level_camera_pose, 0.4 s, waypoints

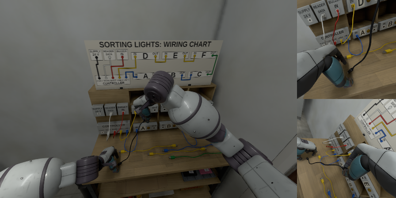R -14 360 450, 18 97 15, -64 0 77, 0, tips 23 44 153, 26 70 155, 9 56 79. L -194 659 397, 26 96 12, 22 7 -97, 39, tips 22 -16 153, 22 -97 155, 9 -54 93. Base. Head 0 29. Camera 694, 0 48 88, 100 0 0
R496590362518597515436500577000t500500500i500500500m500500500 L452665349526596512522507403039t500500500i500500500m500500500 B500500500 E500500

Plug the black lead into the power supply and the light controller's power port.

R497589362t504518494i502483494 L453666350513598514526511404028t500495500i501508500
